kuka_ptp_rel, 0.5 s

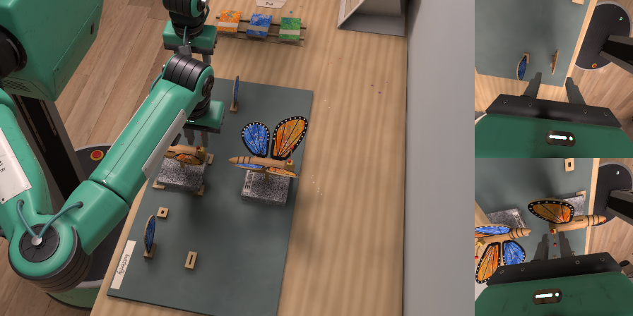R joints 81 45 -77 123 -89 92 -17, 467 -142 150, -2 13 -99, -100 -6 2, 21. L joints 89 28 -86 128 92 -96 14, 391 65 147, 0 6 -100, -100 -6 0, 50. Torso joints 583. Camera 739 -798 1015, -17 58 -80, 97 26 -1

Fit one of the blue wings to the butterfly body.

R: PTP_REL {A1 5.94, A2 7.43, A3 2.64, A4 3.98, A5 8.06, A6 3.64, A7 -2.02}
L: PTP_REL {A1 0.90, A2 -0.04, A3 0.94, A4 -0.08, A5 1.46, A6 -0.58, A7 0.04}
SET_torso({t1 -10.3})
